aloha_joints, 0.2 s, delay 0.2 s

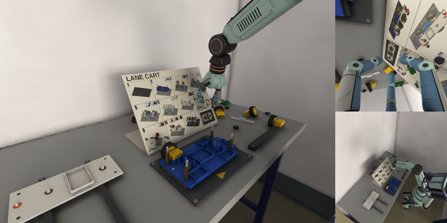R joints 28 13 99 -7 42 22, 447 -282 131, 16 -27 -95, 69 -66 31, 44, tips 0 -30 147, 26 15 146, -26 15 147. Torso joints 165. Base. Camera 282 426 360, 44 -82 -37, -88 -47 0
[0.489, 0.224, 1.735, -0.119, 0.740, 0.384, 0.31, 0.000, -0.030, 0.147, 0.026, 0.015, 0.146, -0.026, 0.015, 0.147, 0.165, 0.000, 0.000, 0.000]

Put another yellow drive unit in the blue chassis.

[0.694, 0.284, 1.733, -0.051, 0.528, 0.298, 0.31, 0.000, -0.030, 0.147, 0.026, 0.015, 0.146, -0.026, 0.014, 0.146, 0.165, 0.000, 0.000, 0.000]
